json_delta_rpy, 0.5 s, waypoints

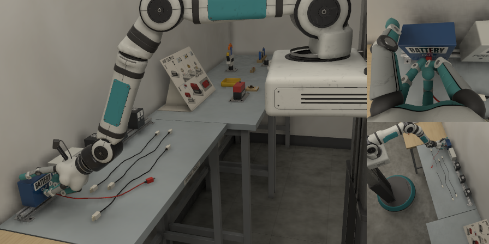R 809 77 59, 82 2 -57, -48 -50 -72, 68, tips 0 -91 147, -9 2 131, 7 13 147, 13 -17 93, -7 -7 147. Base. Camera 111 969 610, 27 -90 -33, -96 -26 -7

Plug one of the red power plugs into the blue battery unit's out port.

{"arm": {"position": {"x": -5.1, "y": -0.4, "z": 0.9}, "rotation": {"roll": -0.1, "pitch": -0.3, "yaw": -0.3}, "grip": 0.34, "index": {"index_x": 19.2, "index_y": -10.6, "index_z": 15.1}, "middle": {"middle_x": -6.8, "middle_y": -9.4, "middle_z": -6.4}, "ring": {"ring_x": 0.1, "ring_y": -0.1, "ring_z": 0.0}, "little": {"little_x": 9.6, "little_y": 9.3, "little_z": -6.3}}, "base": {"forward": 0.3, "left": -0.1, "turn_left": 0.0}}
